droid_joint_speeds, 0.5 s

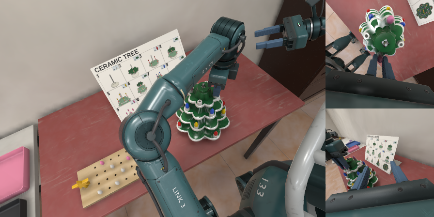R joints 113 82 -90 111 -46 41 -32, 484 -246 1112, 59 76 -26, 79 -61 0, 56. L joints 130 6 -102 77 -50 93 111, 412 -33 1052, 0 0 -100, 67 -74 0, 14. Torso joints 258. Base. Camera 128 231 1518, 56 -13 -82, -43 -89 -15

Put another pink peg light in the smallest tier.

[0.00, 0.00, 0.00, 0.00, 0.00, 0.00, 0.00, 0.49, -0.02, 0.01, -0.01, 0.04, -0.02, -0.04, 0.01, 0.91, 0.000, 0.000, 0.000, 0.000]
